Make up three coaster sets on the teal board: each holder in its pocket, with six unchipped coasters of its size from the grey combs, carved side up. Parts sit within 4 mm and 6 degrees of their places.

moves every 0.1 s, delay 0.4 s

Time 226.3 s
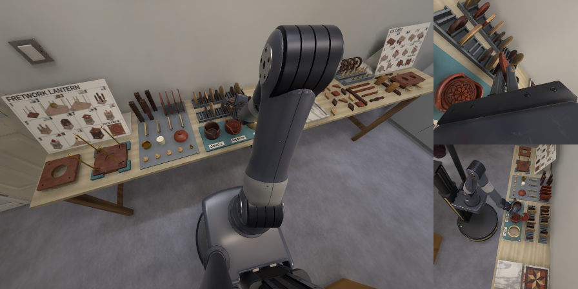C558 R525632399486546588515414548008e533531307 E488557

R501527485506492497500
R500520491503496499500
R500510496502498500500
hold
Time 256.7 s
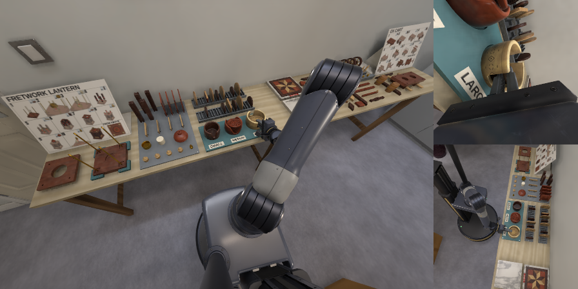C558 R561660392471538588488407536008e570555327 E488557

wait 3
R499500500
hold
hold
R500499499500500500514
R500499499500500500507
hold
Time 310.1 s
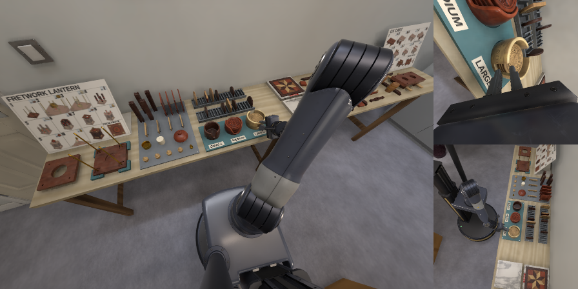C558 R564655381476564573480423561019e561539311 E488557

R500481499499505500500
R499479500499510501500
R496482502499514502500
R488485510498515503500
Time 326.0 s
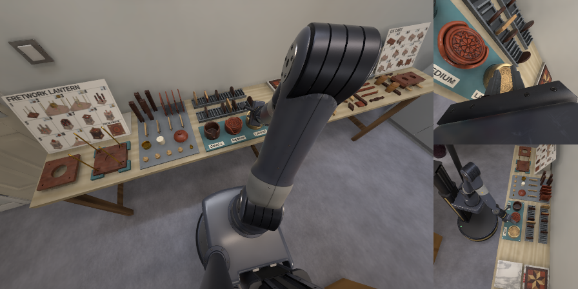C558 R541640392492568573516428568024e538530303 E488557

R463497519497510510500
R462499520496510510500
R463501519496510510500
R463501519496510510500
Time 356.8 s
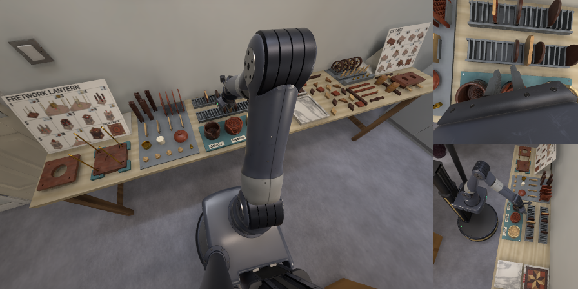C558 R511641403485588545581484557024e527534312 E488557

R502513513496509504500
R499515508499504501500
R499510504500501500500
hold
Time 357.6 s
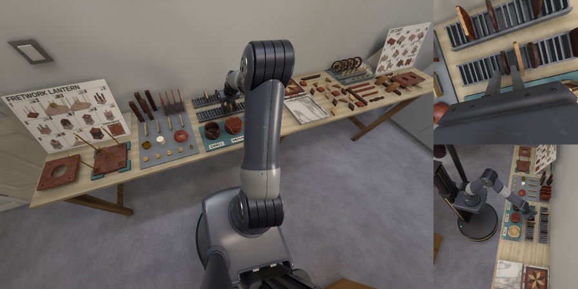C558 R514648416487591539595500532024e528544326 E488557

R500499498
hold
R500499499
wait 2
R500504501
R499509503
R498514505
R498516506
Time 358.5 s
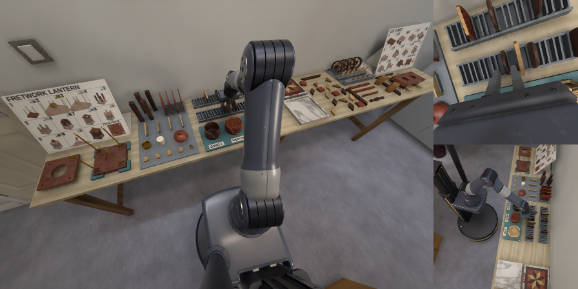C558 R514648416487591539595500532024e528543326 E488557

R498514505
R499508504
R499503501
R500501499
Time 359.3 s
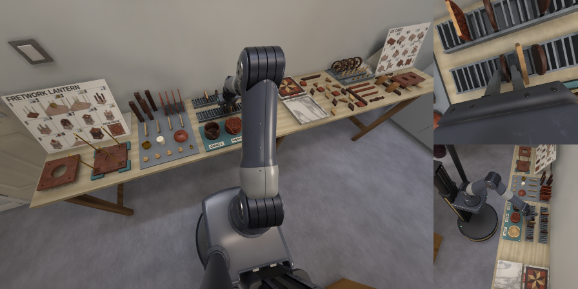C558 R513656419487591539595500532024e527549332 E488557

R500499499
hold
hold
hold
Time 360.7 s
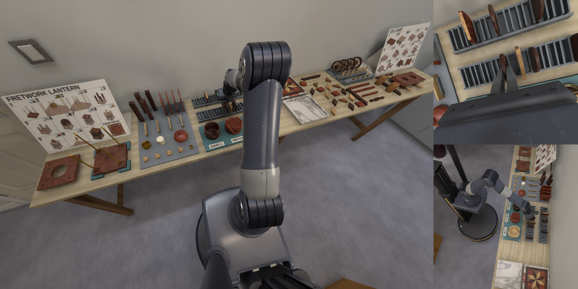C558 R513643418487591539595500532008e528542324 E488557

R494495484509488494500
R494497483508487493500
R494498483508487493500
R493499484508488493500
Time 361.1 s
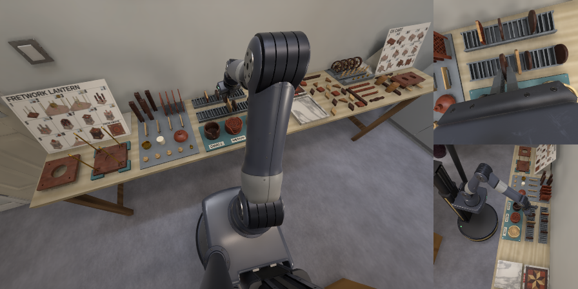C558 R513632414488588546591492540008e528536315 E488557

R493499484509488493500
R493499483508488492500
R493499483508488492500
R493500483508488492500
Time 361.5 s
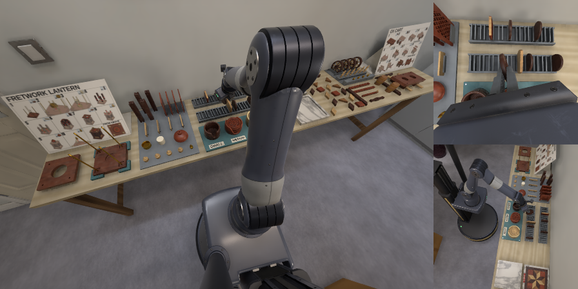C558 R510630407487583554581477554008e527532308 E488557

R494501483508488492500
R493501483508488492500
R493502484508488492500
R493502484508489492500
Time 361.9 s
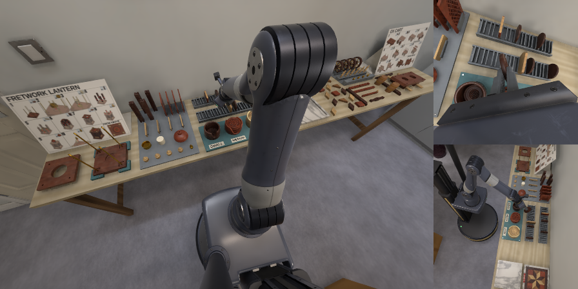C558 R506630399486576563564458565008e527529300 E488557

R493502483508489491500
R493503483508488491500
R493503483508488491500
R493502483508489491500
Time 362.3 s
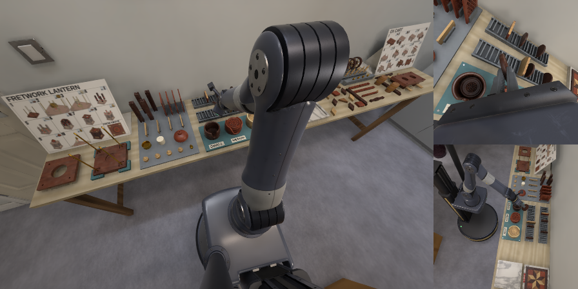C558 R503631392483570569545443569008e526527296 E488557

R494502483508489491500
R494503484508489491500
R494506485508489490500
R495509486508489490500
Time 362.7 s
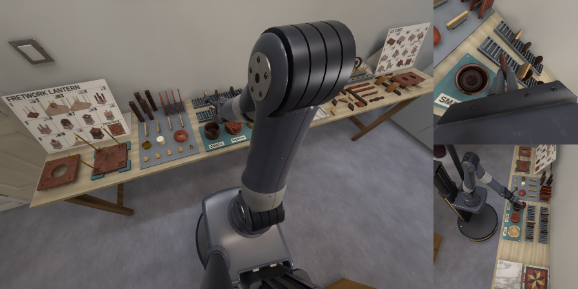C558 R500632386480565574527431567008e526527294 E488557

R496514487507489489500
R496518488505490489500
R497519490503493492500
R498516493502496495500
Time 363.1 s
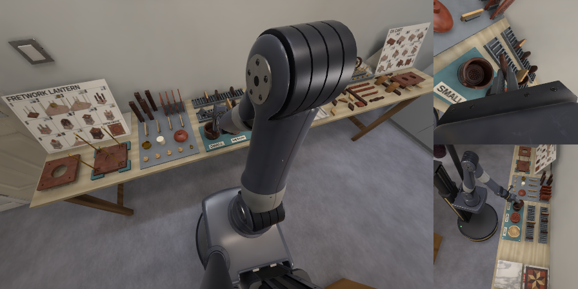C557 R497634379477558578505421561008e525526293 E488557

R499509496501498498500
R500503498
hold
hold
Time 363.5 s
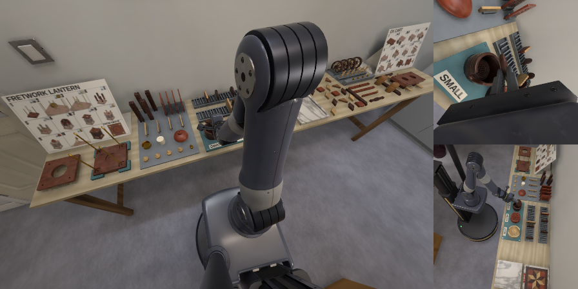C557 R496642373474556579484417554008e521530301 E488557

hold
hold
hold
R501500501
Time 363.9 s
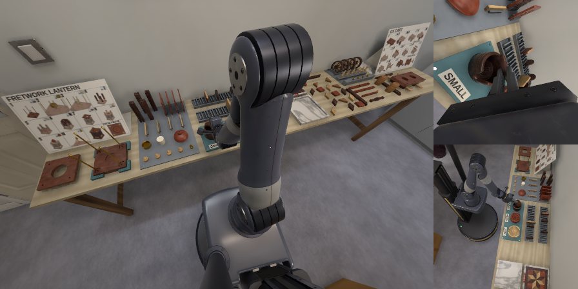C557 R495643373474556579483417553008e520530302 E488557

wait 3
R500500499
R501503498
R502505497
R502505498
R501505499
R500505500
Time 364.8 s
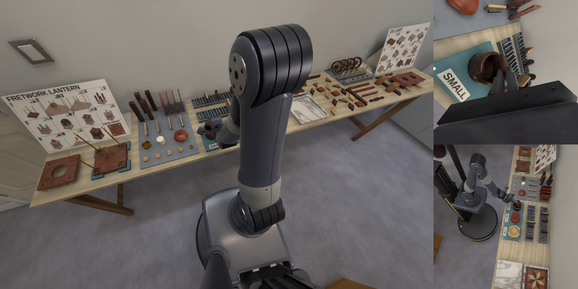C557 R495644373474556579483417553008e520531303 E488557

R500505500
R501505500
R501505500
R500505500
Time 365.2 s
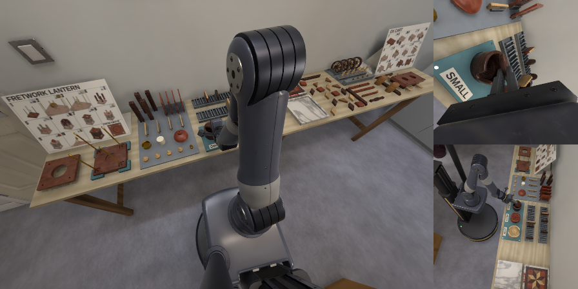C557 R496646372474556579483417553008e519532306 E488557

R500505499
R500505499
R501505500
R501505500
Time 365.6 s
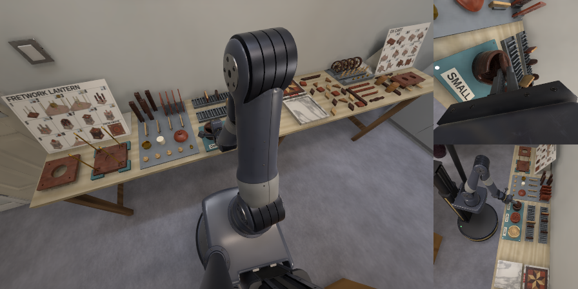C558 R496649372474556579483417553008e518534309 E488557

R501505500
R500505499
R500505499
R500505500
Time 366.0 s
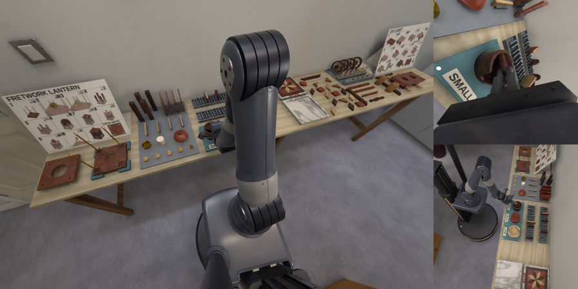C558 R496651372474556579483417553008e517536312 E488557

R500505501
R501504501
R501504500
R500504500
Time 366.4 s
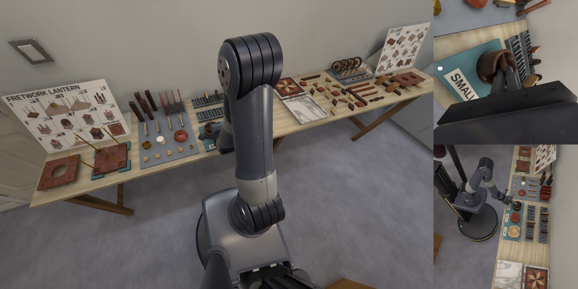C558 R496653372474556579483417553008e516537314 E488557

R500503500
R500502501
R501502501
R501501500
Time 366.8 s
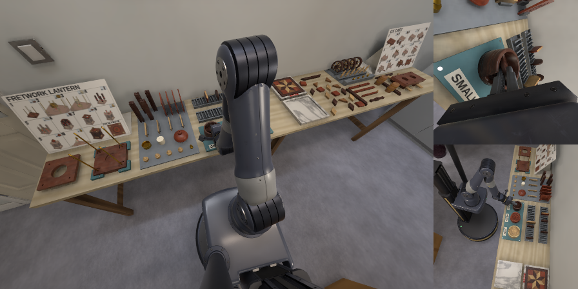C558 R496656373474556579483417553008e515539317 E488557

hold
hold
R500500499500500500514
R500500499500500500507
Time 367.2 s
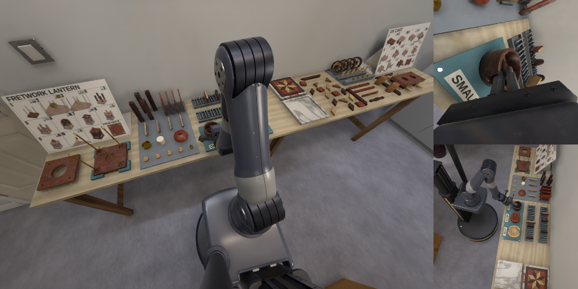C558 R495657373474556579483417553008e514540319 E488557

hold
R501499500
hold
hold
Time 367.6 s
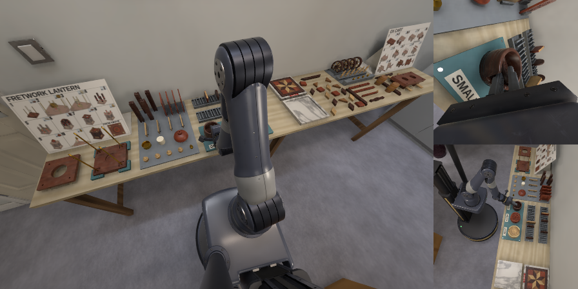C558 R495657373474556579483417553017e514540319 E488557

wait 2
R500500500494500498500
R500501500488500495500
R501500499485500495500
R501500499485500495500
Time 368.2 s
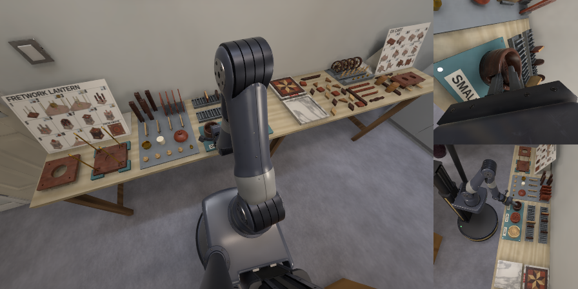C558 R495657373474556579483417553015e514540319 E488557

R502496497491500497500
R502493495
R503492493
R503492492
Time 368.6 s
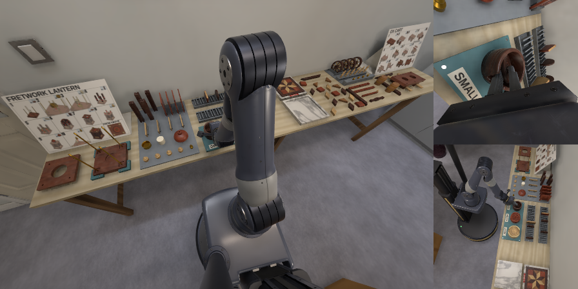C557 R495657373478572566477431568015e517535311 E488557

R503491491
R503490491
R503490492
R503491493
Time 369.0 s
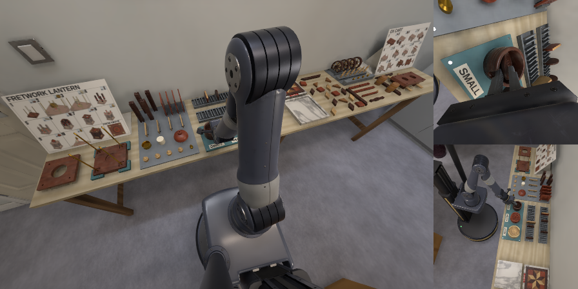C558 R496654370479574564477433570015e519532306 E488557

R502495495
hold
hold
hold
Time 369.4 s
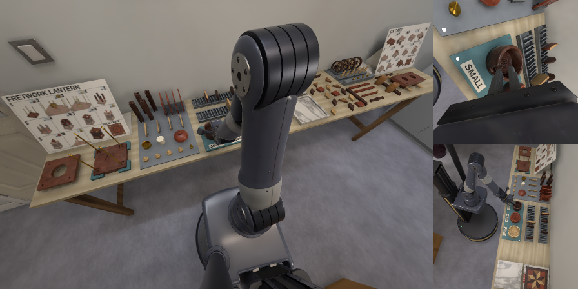C557 R497650367479574564477432570015e521529299 E488557

R499493502498504504509
R498488504497508507500
R499485507496511509500
R500486512495512510500
R502488520495513511500
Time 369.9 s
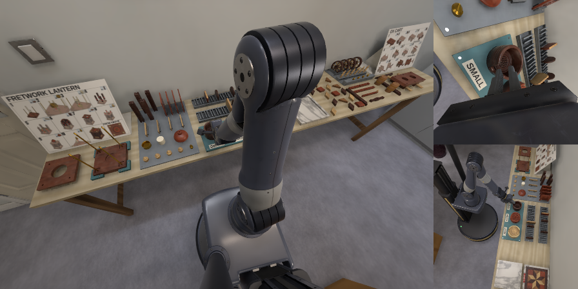C558 R497650366479574564477433570015e522528298 E488557

R503492526495514510500
R504494530495515510500
R505494530496514509500
R505494532496514509500
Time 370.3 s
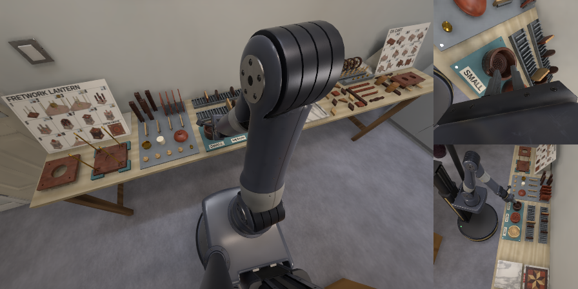C557 R497644371479575563499436577024e524527294 E488557

R505494532495514509500
R504494532495514510500
R505494532496514510500
R505495532496514509500
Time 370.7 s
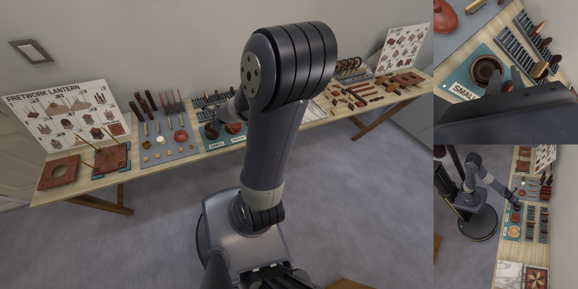C557 R498641384481577562525443578024e524529300 E488557

R505496533496514509500
R504498534495514509500
R505500535495514509500
R505502535495514509500
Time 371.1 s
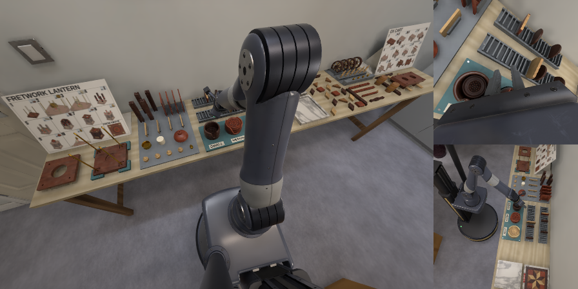C558 R500639396483578560547453575024e524531306 E488557

R504503535495514510500
R504503535496514510500
R505503535496514509500
R505503536496514509500
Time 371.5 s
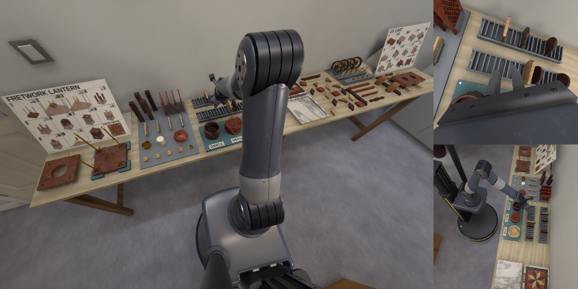C558 R502639414485581557570468564024e524538318 E488557

R504504536496514510500
R503508532495514510500
R501513527495512509500
R499516519497507505500
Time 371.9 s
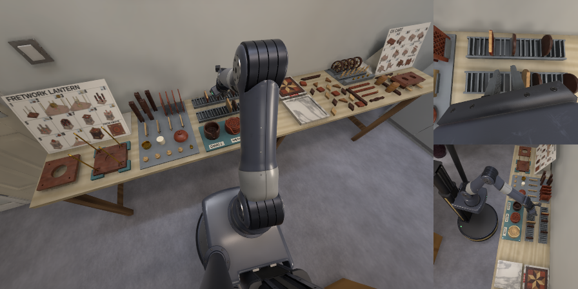C558 R504640427485583554584482551024e524544326 E488557

R499516511499503502500
R499509504
R500502501
hold
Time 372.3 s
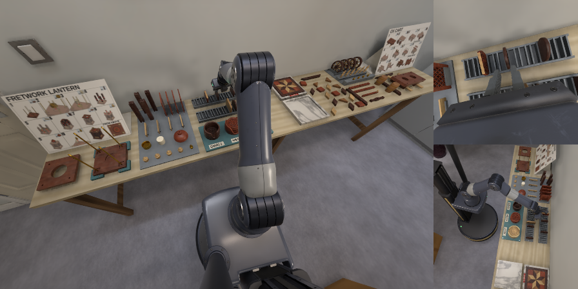C558 R505645443483585551594499533024e524557339 E488557

hold
hold
hold
hold
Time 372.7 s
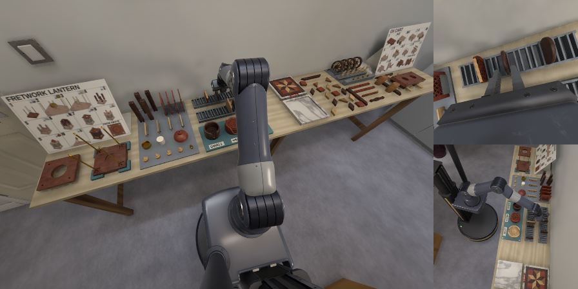C558 R504649445483585551595500531024e524560341 E488557

R501499498
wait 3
R499502501
R499505503
R498509505
R498511506
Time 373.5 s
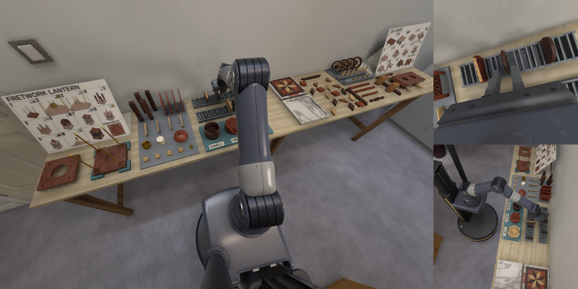C558 R504649445483585551595500531024e524559341 E488557

R498511507
R498511506
R498508505
R499506503
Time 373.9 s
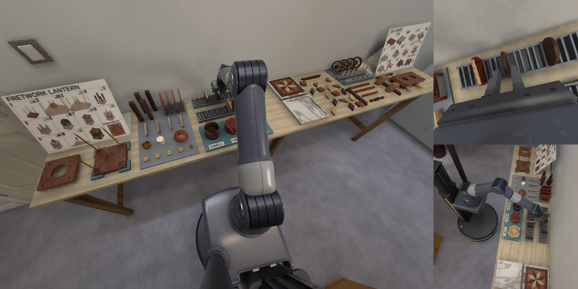C558 R503652447483585550595500531024e523563343 E488557

hold
R501500500
hold
hold
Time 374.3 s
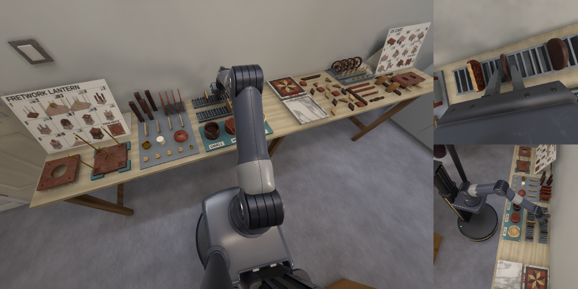C558 R502657449483585550595500531024e523567346 E488557

R500499499500500500476
hold
hold
hold
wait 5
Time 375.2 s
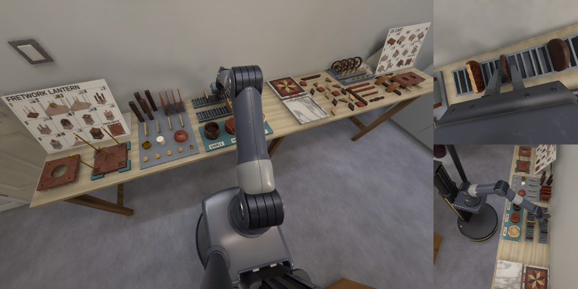C558 R502657450483585550595500531024e522567346 E488557

hold
hold
hold
R501488499
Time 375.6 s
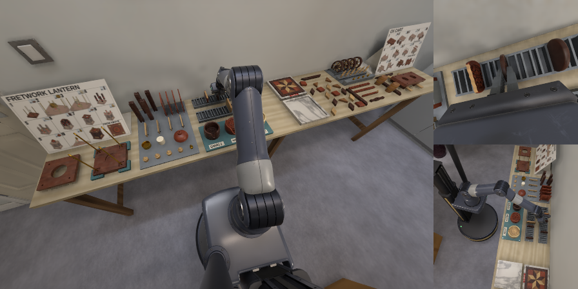C558 R502657450483585550595500531008e522567346 E488557

R501476498
R501465497
R501459495
R502458491503498498500
R502461487506495496500
R500473481507492494500
R499484476508490493500
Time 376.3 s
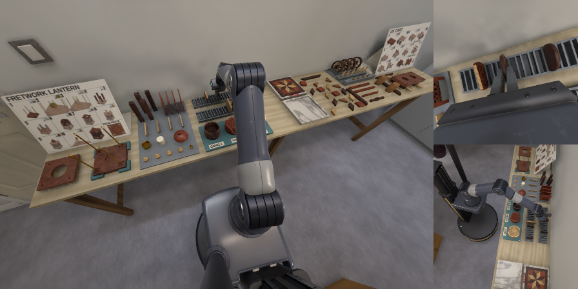C558 R503646449483585551595500531008e523561342 E488557

R498493472509489492500
R498496470508488491500
R498498469508488490500
R498498468508489491500
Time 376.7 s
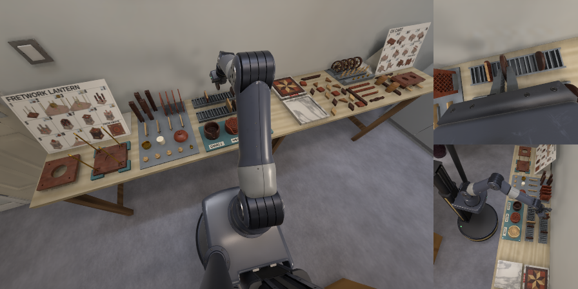C558 R503632442484581556591490539008e524549331 E488557

R497499468508489491500
R497499469508489491500
R497500470508489490500
R497500470509489490500
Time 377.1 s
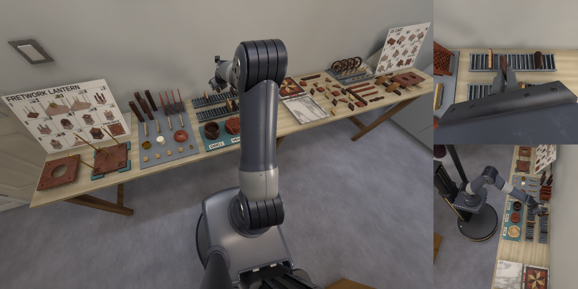C558 R502631430485575564581472552008e523540321 E488557

R497501470509489491500
R498501470508489491500
R498502470508489490500
R498502469508489490500
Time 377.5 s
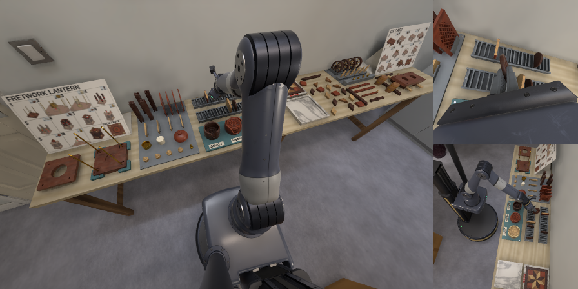C558 R500631418484570569568457559008e523535314 E488557

R499502470508490490500
R498502471508490490500
R498503470508490489500
R498502470508490490500
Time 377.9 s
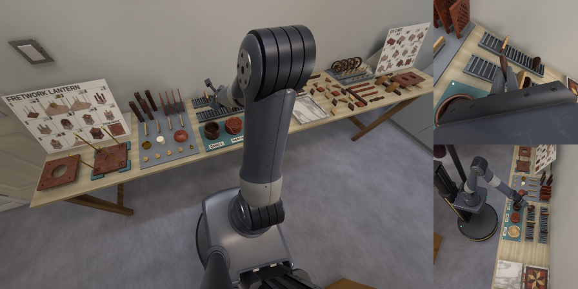C558 R499632403481562576547438563008e524531304 E488557

R498502471508490490500
R498503471509490489500
R498506474508490489500
R498510478507490489500
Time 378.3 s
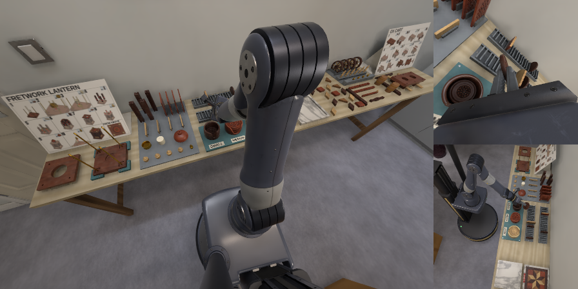C558 R498633390479556580527424560008e524529299 E488557

R497516482507490489500
R497520486506491489500
R497520490504494491500
R498518492502496495500
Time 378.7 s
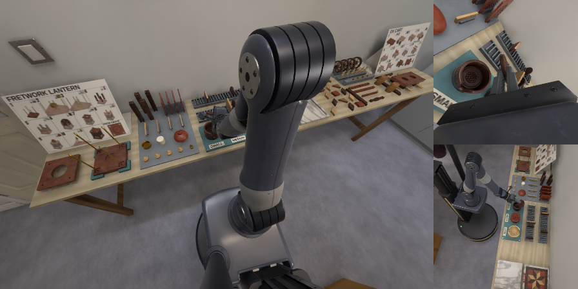C557 R497635379475550583505415552008e523528298 E488557

R499510496501498498500
hold
hold
hold
